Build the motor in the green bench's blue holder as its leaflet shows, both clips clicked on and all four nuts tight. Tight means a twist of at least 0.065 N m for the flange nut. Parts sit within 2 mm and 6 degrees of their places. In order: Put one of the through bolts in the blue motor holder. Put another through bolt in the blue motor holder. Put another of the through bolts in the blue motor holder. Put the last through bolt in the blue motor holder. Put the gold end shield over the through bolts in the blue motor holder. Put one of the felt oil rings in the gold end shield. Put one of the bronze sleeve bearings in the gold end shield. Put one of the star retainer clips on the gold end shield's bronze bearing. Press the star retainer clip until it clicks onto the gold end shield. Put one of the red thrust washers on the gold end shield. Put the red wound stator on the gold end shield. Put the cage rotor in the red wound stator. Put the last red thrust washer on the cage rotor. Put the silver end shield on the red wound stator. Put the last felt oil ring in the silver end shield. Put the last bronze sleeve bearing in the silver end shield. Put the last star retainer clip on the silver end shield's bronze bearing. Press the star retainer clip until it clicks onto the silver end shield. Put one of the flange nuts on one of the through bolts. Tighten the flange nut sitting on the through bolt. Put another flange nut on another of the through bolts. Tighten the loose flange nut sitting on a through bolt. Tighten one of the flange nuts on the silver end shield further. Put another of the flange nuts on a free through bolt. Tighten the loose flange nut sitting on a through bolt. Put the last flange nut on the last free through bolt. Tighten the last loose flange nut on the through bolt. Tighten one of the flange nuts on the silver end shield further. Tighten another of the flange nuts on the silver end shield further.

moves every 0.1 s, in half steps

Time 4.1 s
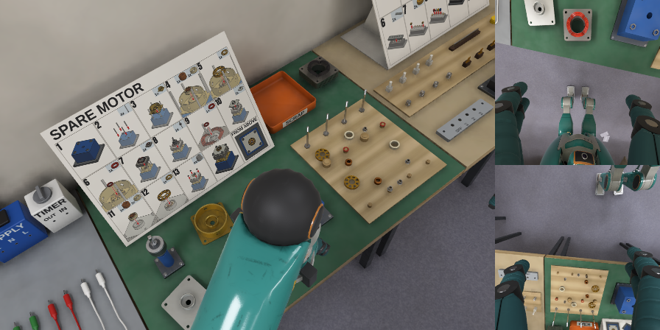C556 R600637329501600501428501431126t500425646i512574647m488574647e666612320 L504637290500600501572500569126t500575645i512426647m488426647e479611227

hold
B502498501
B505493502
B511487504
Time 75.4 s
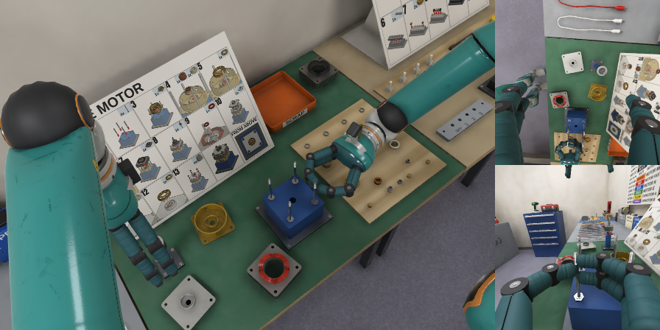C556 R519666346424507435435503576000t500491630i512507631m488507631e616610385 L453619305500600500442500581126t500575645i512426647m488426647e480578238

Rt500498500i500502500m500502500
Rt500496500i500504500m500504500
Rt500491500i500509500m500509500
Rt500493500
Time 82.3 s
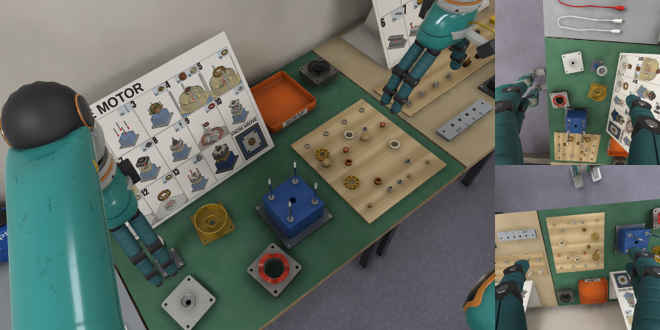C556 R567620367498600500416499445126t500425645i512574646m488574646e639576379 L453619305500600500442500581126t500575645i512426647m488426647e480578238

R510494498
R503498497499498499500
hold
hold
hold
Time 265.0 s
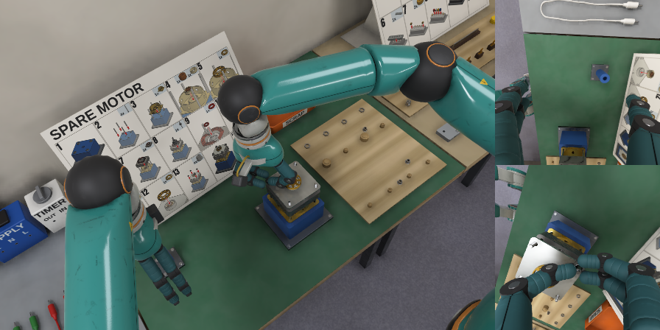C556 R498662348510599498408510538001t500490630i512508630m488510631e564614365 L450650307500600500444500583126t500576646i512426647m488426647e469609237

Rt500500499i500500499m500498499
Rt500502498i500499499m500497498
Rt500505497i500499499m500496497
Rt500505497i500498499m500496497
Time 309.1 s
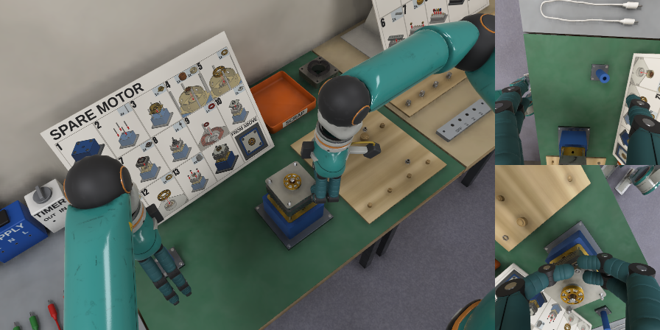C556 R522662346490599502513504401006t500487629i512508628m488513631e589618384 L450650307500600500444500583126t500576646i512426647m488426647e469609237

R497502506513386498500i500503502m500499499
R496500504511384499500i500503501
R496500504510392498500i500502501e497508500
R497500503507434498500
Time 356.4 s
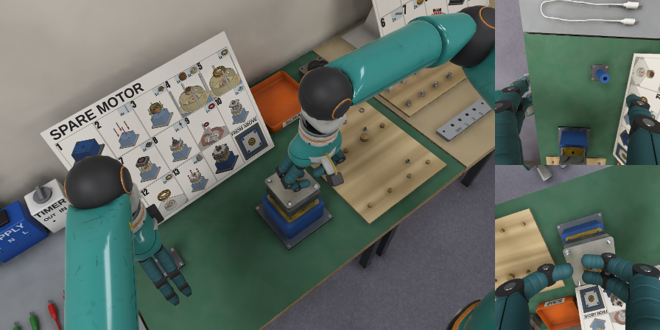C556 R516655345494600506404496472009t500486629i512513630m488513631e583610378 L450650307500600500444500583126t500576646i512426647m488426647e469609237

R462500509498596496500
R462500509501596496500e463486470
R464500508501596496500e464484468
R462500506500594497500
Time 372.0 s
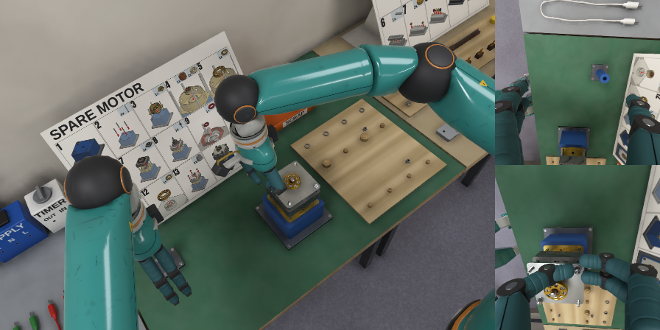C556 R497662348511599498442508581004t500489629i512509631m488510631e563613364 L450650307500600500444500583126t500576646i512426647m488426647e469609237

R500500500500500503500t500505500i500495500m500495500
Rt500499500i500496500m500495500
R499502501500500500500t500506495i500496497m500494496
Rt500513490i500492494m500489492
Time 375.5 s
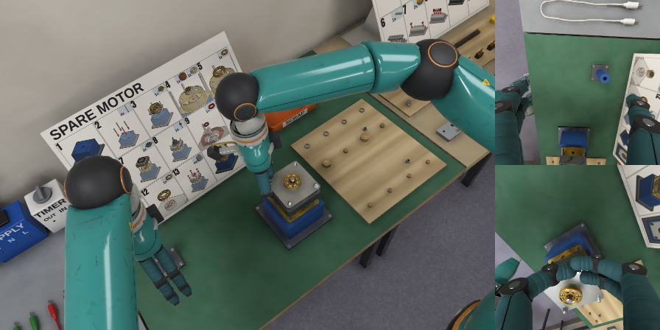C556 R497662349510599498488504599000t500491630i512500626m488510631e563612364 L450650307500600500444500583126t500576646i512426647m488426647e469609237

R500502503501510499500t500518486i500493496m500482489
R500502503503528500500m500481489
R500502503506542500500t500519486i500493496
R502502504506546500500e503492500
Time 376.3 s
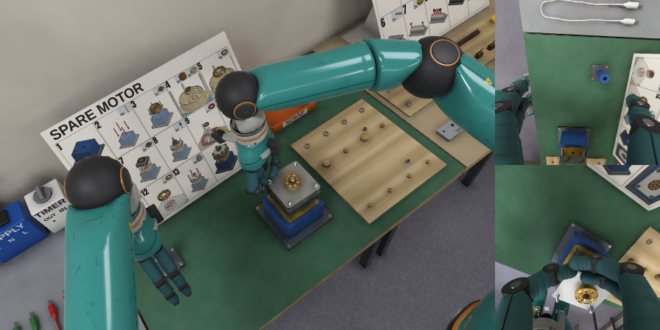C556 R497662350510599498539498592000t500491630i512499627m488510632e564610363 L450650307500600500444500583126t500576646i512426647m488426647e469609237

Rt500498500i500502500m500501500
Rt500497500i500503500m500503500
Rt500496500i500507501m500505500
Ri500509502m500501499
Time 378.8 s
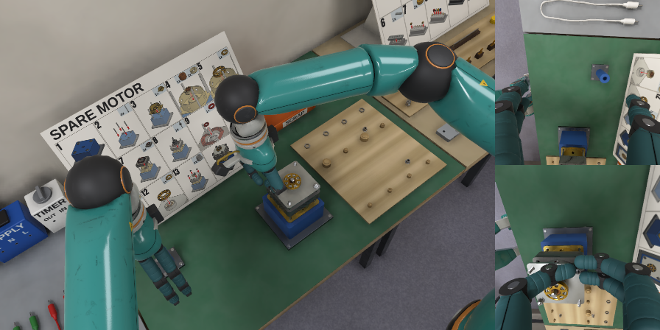C556 R497662348511599498443508582000t500490629i512503628m488509631e563613364 L450650307500600500444500583126t500576646i512426647m488426647e469609237

R499500501503518500500i500491494
R499500504504536498500t500519486i500493496m500482489
R500500506504546498500t500517488m500482489
R500500500504548501500t500512492i500492497m500488493e503492500
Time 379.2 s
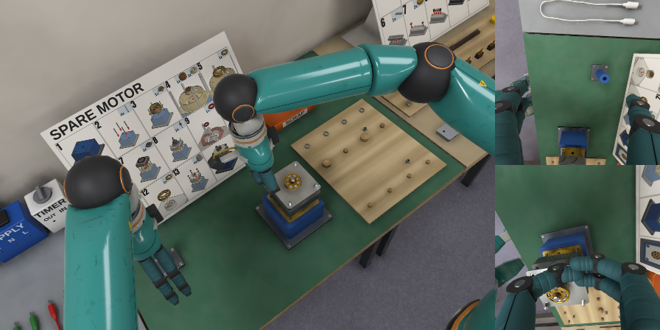C556 R496662349511599498463506593000t500498625i512500625m488503627e563613364 L450651308500600500444500583126t500576646i512426647m488426647e469609237

R501498499506546500500m500488494
R503500497504542498500t500511492
R501500496503528500500t500506495i500496499m500493496
Rt500496501i500504503m500501500
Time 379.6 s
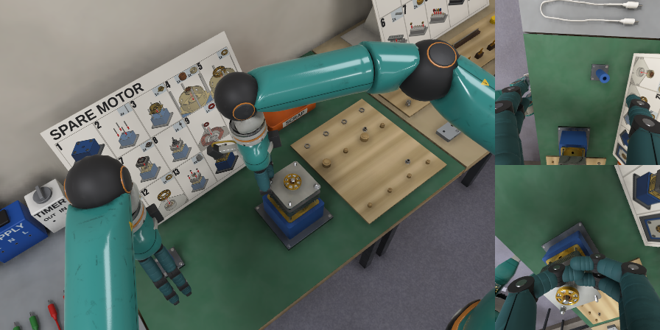C556 R497662350511599498491502600000t500499626i512500626m488503629e563612363 L450650308500600500444500583126t500576646i512426647m488426647e469609237

Rt500490503i500510505m500508502
Rt500490503i500510504
Rm500506501
Rt500496501m500504501
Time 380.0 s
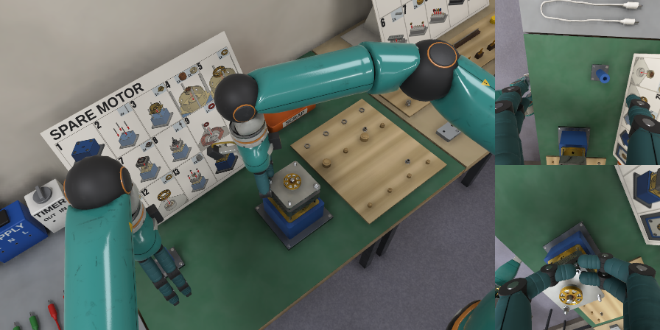C556 R497662349511599499492502600004t500489629i512510630m488510630e563612363 L450650307500600500444500583126t500576646i512426647m488426647e469609237

hold
Rm500501500
hold
hold
R499500501503530500500
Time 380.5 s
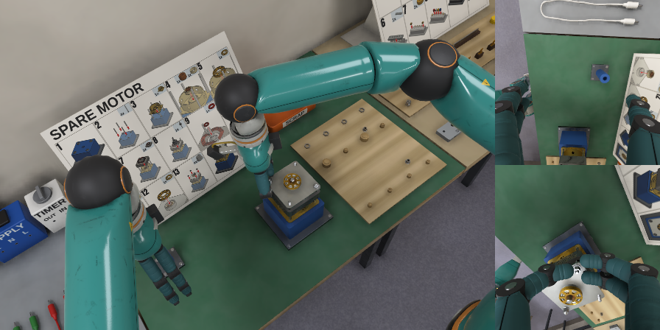C556 R497662349510599499494502600007t500487629i512511631m488512631e563612363 L450650307500600500444500583126t500576646i512426647m488426647e469609237

R499502504504556498500e503492497
R500500503503542500500
R500500500501516501500
hold
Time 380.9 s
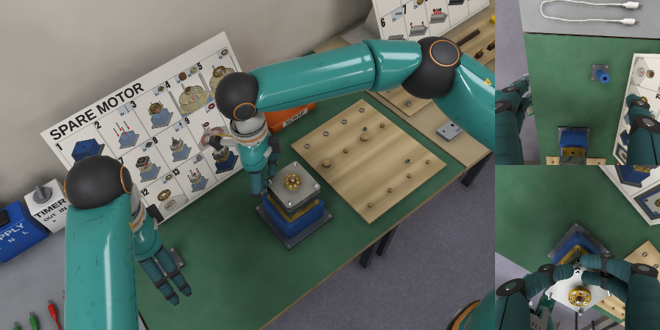C556 R496662349510599498519500598007t500487629i512511631m488512631e564611363 L450650307500600500444500583126t500576646i512426647m488426647e469609237

hold
R501500501
R501498501501500499500t500504500i500496500m500496500
Rt500505500i500495500m500495500
Rt500505500i500495500m500495500
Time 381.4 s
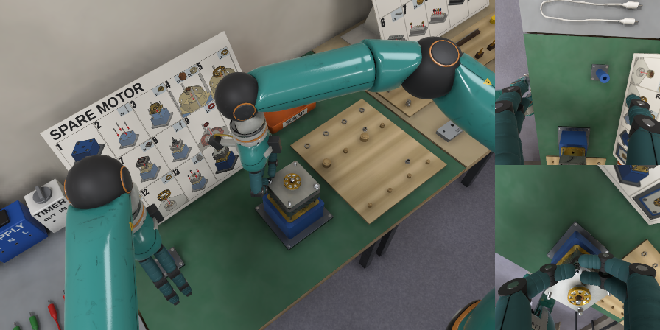C556 R497662350510599498519500598002t500489630i512509631m488509631e564610363 L450650307500600500444500583126t500576646i512426647m488426647e469609237

Rt500499500i500495500m500495500
Rt500506495i500496497m500494496
Rt500513490i500492494m500489492
R500502500500504500500t500519485i500489491m500485489
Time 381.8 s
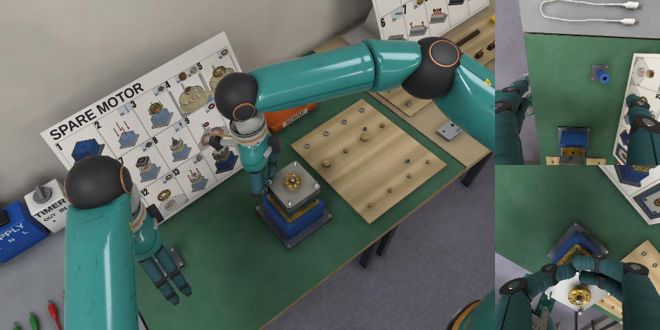C556 R497662349511599498520499598000t500490629i512501627m488509631e564610363 L450650307500600500444500583126t500576646i512426647m488426647e469609237

R501500501501520499500t500518486
R502500504503536500500t500518486i500492495m500482488
R502500504504544501500t500518486m500481488
R502500504506546500500
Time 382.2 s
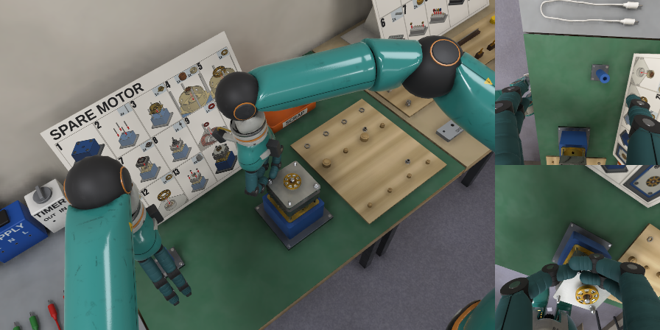C556 R497662350510599498544497590000t500491629i512499626m488510632e564610363 L450650307500600500444500583126t500576646i512426647m488426647e469609237

R502500504504548498500
R502500504504544498500t500514490i500494497m500485491
R502500504503528500500t500505497i500498499m500494497
Rt500499500i500501500m500501500
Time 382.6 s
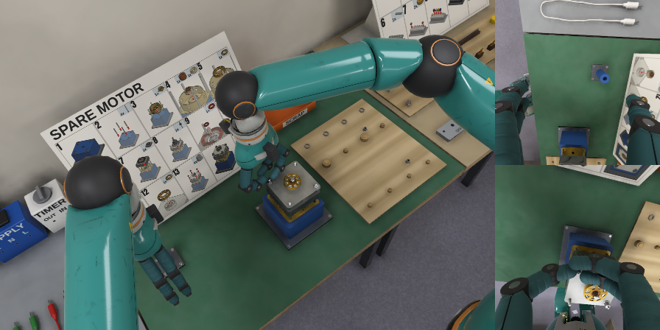C556 R497662350511599498565494575000t500491630i512499627m488510632e564610363 L450650307500600500444500583126t500576646i512426647m488426647e469609237

Rt500498500i500503500m500502500
Rt500496500i500504500m500504500
Rt500497500i500508502m500502500
Ri500509503m500501499
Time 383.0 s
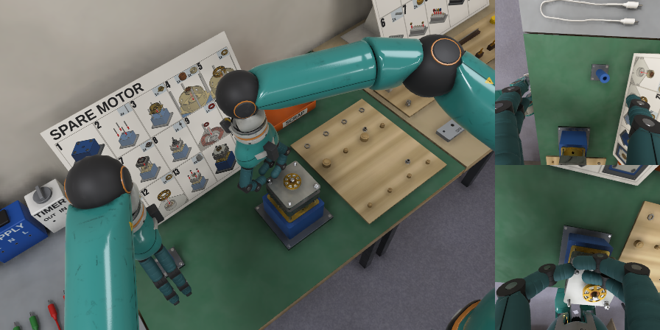C556 R497662351511599498566494575004t500487630i512505628m488512632e564610363 L450650308500600500444500583126t500576646i512426647m488426647e469609237

Rm500499499
Ri500505502
hold
hold
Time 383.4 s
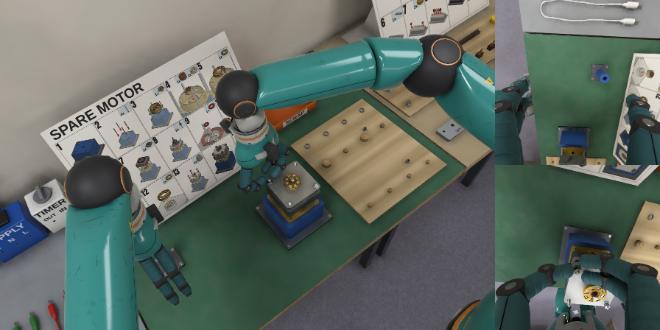C556 R497662350511599498566495575007t500487630i512511630m488512631e564610363 L450650307500600500444500583126t500576646i512426647m488426647e469609237

R500500497496462502500e500496500
R500500494493422502500
R500500494490406502500
R498502496490406502500
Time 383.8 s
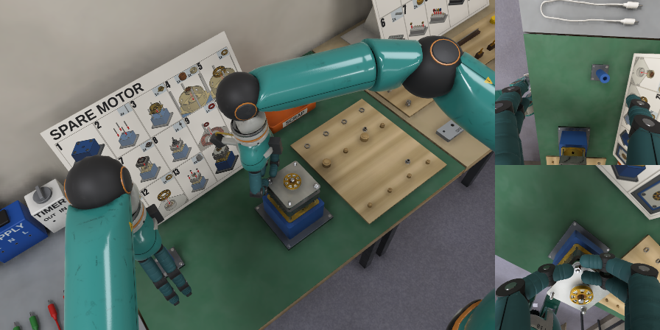C556 R497662349510599498517500599007t500487630i512511630m488512631e564610364 L450651307500600500444500583126t500576646i512426647m488426647e469609237

R498500496490406502500
R497500495492412500500e496504496
R498500496494444500500
hold
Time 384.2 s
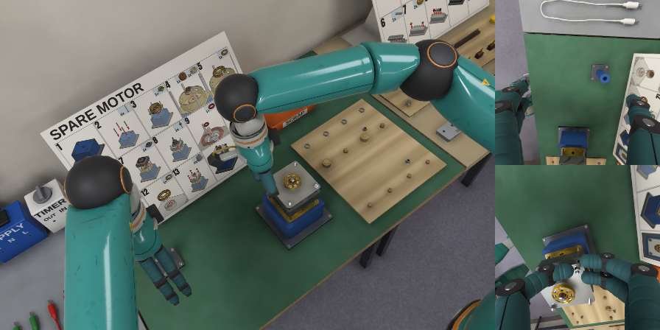C556 R497662349510599498466505594007t500487630i512511630m488512631e563612364 L450650307500600500444500583126t500576646i512426647m488426647e469609237

R500500500500496500500
hold
hold
Rt500505500i500496501m500495500
Rt500506500
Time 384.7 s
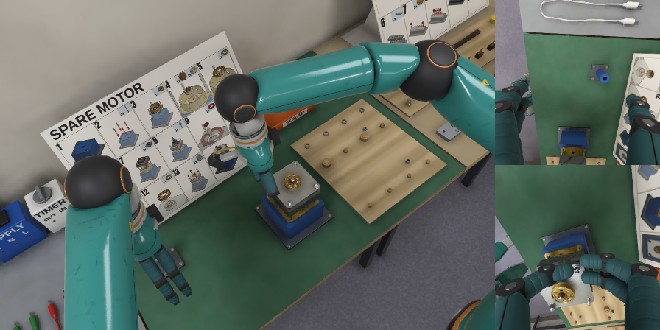C556 R497662349510599498465505594005t500488630i512510631m488511631e563612363 L450650307500600500444500583126t500576646i512426647m488426647e469609237

Ri500495500m500495500
Rt500501499i500499499m500498499
Rt500508494i500494496m500492495
Rt500514488i500490493m500487491
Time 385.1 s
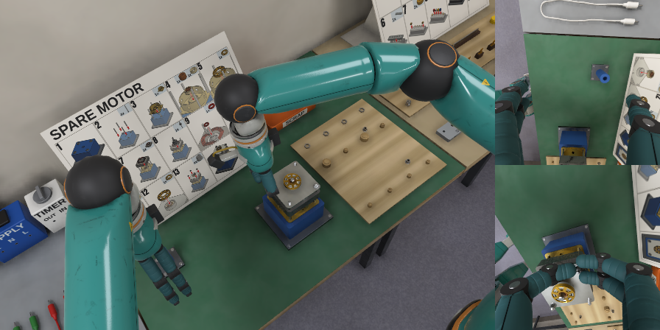C556 R497662349510599498466505594000t500490630i512506630m488509632e563612363 L450650307500600500444500583126t500576646i512426647m488426647e469609237

R501502501500504500500t500518485i500488491m500484489
R500502503503520500500i500492494
R499502504503536500500t500519486i500493496m500481488
R501498499503544500500t500512492i500492497m500485491
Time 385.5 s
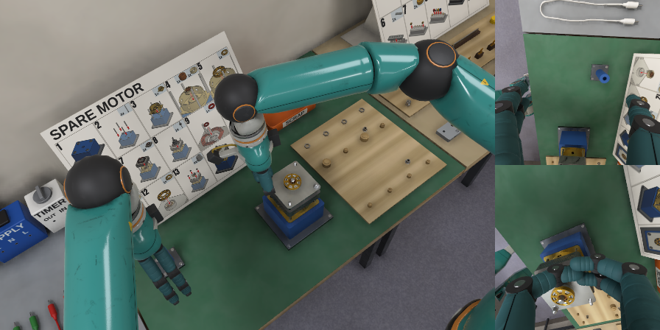C556 R496662350510599498479504598000t500498625i512500625m488505629e563612364 L450651308500600500444500583126t500576646i512426647m488426647e469609237

R501496496504546498500
R503496494504546498500t500512492i500491497m500486492
R501500496506544500500
R501500496503528500500t500506495i500495499m500491495
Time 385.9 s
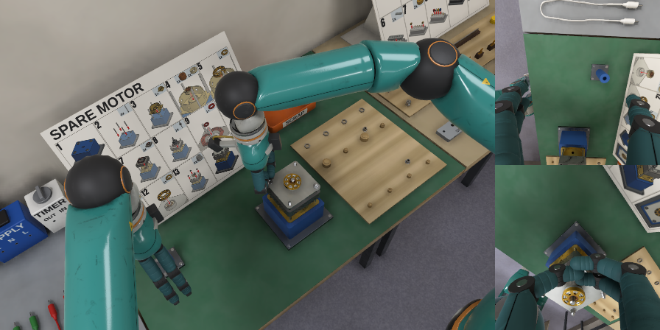C556 R497662350510599499513500599000t500499626i512500626m488504629e564611364 L450650308500600500444500583126t500576646i512426647m488426647e469609237

Rt500496500i500504502m500501499
Rt500489503i500510504m500507501
R500500494500500500500i500510504m500508501
Rt500493502m500508501
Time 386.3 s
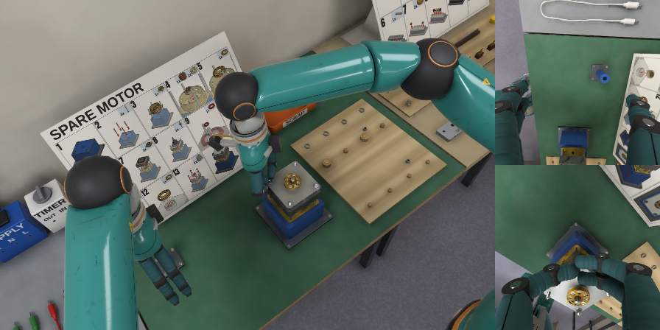C556 R497662350510599498517500599000t500491628i512507629m488508630e563611364 L450650307500600500444500583126t500576646i512426647m488426647e469609237

Rt500495501i500504501m500505501
Rm500502500
Rt500499500m500499500
hold
hold
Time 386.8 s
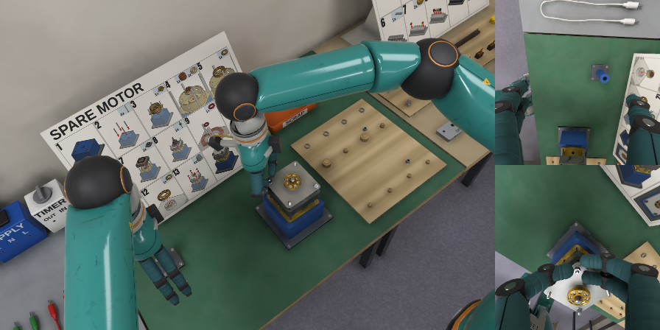C556 R497662350510599498517500599007t500487629i512511630m488512631e564611364 L450650307500600500444500583126t500576646i512426647m488426647e469609237

R500500497497472500500e501498499
R500500497494444500500
R500500497493434502500
R500500497493438502500
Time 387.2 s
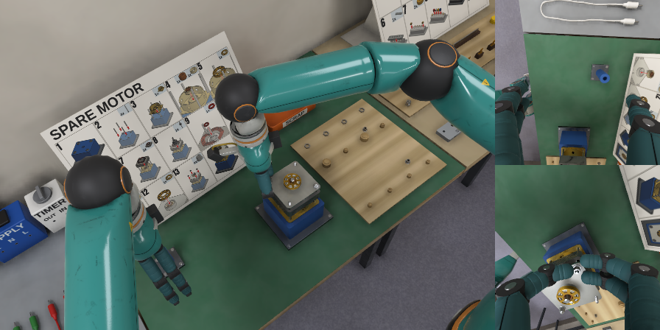C556 R497662349510599498479504598007t500487629i512511630m488512631e563612364 L450650307500600500444500583126t500576646i512426647m488426647e469609237

R500500497496460502500
hold
hold
hold
hold
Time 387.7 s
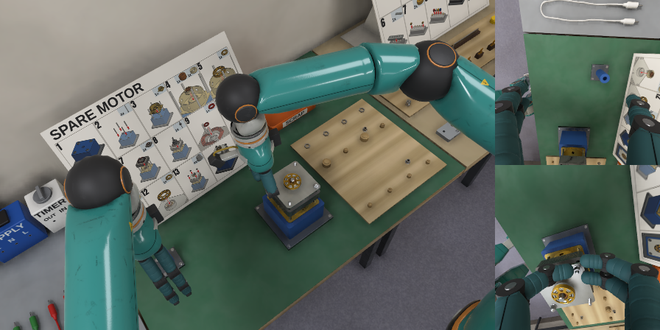C556 R497662349510600498467505594007t500487629i512511630m488512631e563613364 L450650307500600500444500583126t500576646i512426647m488426647e469609237

R501502499500500497500t500504500i500496500m500496500
Rt500505500i500495500m500495500
R500500500t500505500i500495500m500495500
Rt500501500i500495500m500499499
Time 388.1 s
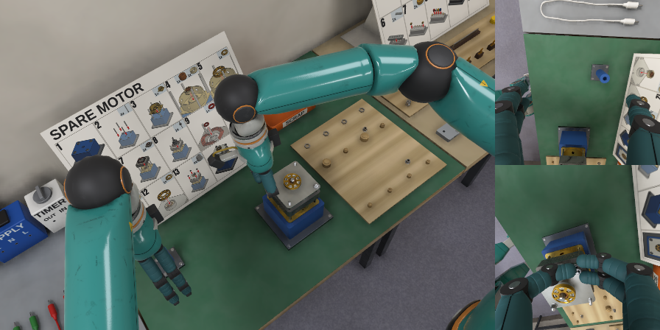C556 R497662349511599498467505594001t500490630i512507631m488509632e563613364 L450650307500600500444500583126t500576646i512426647m488426647e469609237

Rt500506495i500496497m500494496
Rt500513490i500492494m500488492
R500500500500504500500t500518486i500489491m500484489
R500500503501520501500t500517486
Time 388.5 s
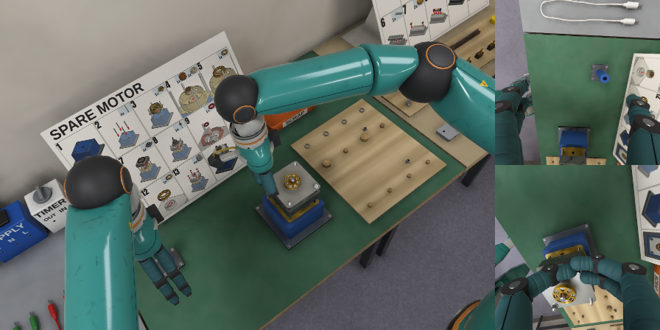C556 R497662348511599498470505595000t500491630i512500626m488510631e563613364 L450650307500600500444500583126t500576646i512426647m488426647e469609237

R499500504504536501500t500518485i500492495m500481488e503490500
R499500504506544500500t500518486
R499500504504548498500m500480488
R500500506504548498500i500493495
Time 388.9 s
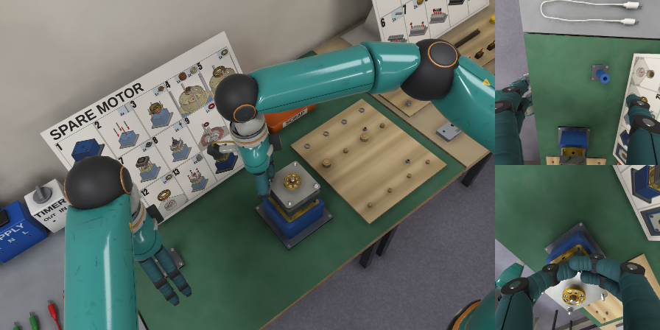C556 R497662349511599498502502600000t500491630i512499626m488511632e563612363 L450650307500600500444500583126t500576646i512426647m488426647e469609237

R502502504506544500500t500515490i500494497m500484491
R502502504503528500500t500505497i500498499m500494497
Rt500499500i500501500m500501500
Rt500497500i500502500m500502500
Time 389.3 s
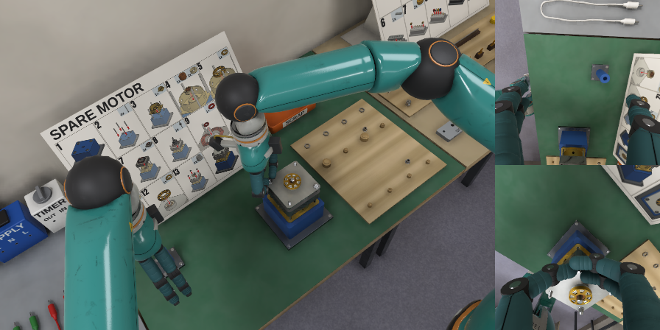C556 R497662349511599498519500598000t500490630i512500627m488510632e564611364 L450650307500600500444500583126t500576646i512426647m488426647e469609237

Rt500496500i500504500m500504500
R499500501i500506500m500503500
Ri500508501m500500499
Ri500507503
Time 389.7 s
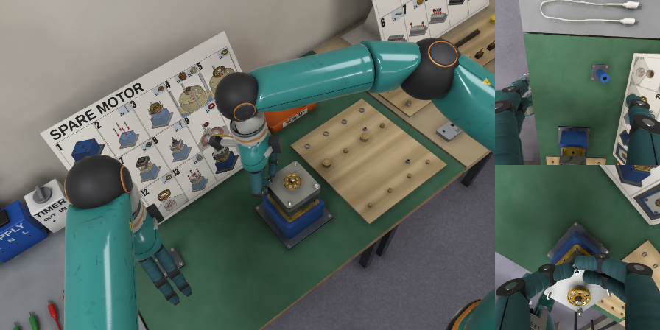C556 R497662350511599498519500598005t500487630i512506627m488513632e563611364 L450650308500600500444500583126t500576646i512426647m488426647e469609237

Ri500506503
Rm500499499
hold
hold
R501500496496456502500e500498500
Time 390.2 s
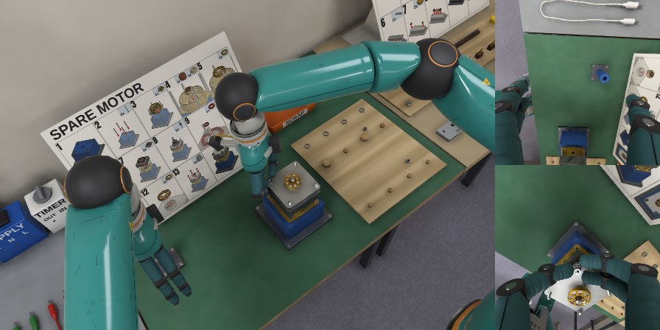C556 R497662349511599498518500598007t500487630i512511630m488512631e563611363 L450650307500600500444500583126t500576646i512426647m488426647e469609237

R501498493493418502500
R501498496494438500500
R500500500497476500500i500501501
hold
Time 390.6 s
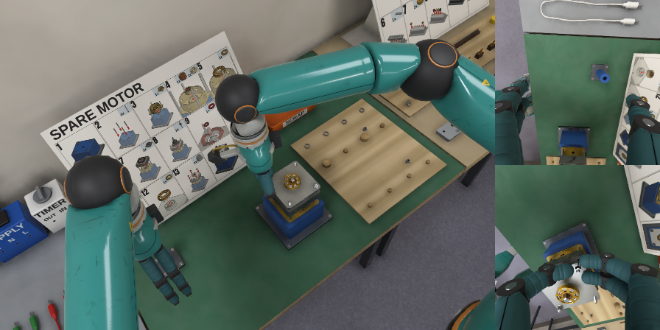C556 R497662349511599499478504597007t500487630i512511630m488512631e563612364 L450650307500600500444500583126t500576646i512426647m488426647e469609237

hold
Rt500505500i500496500m500495500
Ri500495500
Rt500505500i500495500m500495500
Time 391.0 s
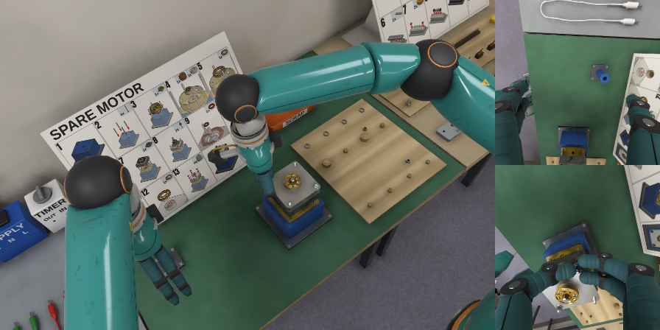C556 R497662349510599498478504597001t500490630i512508631m488509631e563612364 L450650307500600500444500583126t500576646i512426647m488426647e469609237

Rt500500499m500499499
R500500500t500507495i500496497m500493496
Rt500513489i500491493m500488491
Rt500518486i500488491m500484489
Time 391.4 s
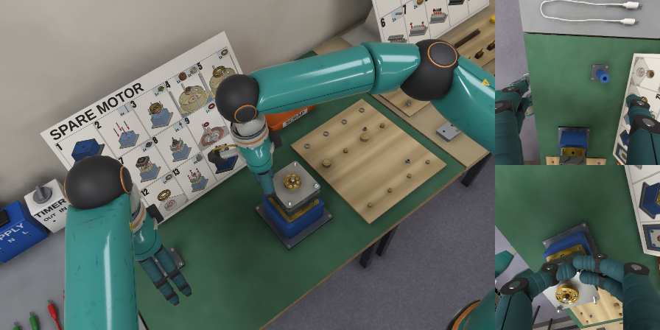C556 R497662349510599498478504597000t500491630i512501627m488510631e563612364 L450650307500600500444500583126t500576646i512426647m488426647e469609237

hold
Rt500519486i500492496m500481489
Rm500481488
Rm500480488
R499500501500502500500t500519485i500492495m500479487
R499500501501514501500
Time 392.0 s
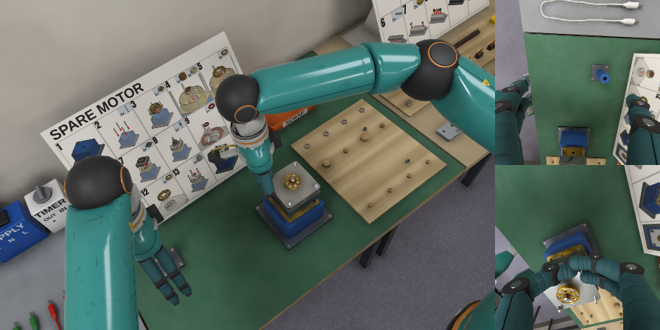C556 R497662348510599498479504598000t500492630i512499627m488510632e563612364 L450650307500600500444500583126t500576646i512426647m488426647e469609237

R500500503503528500500
R499500504503534500500
R499502504503534500500
R500502503503522500500
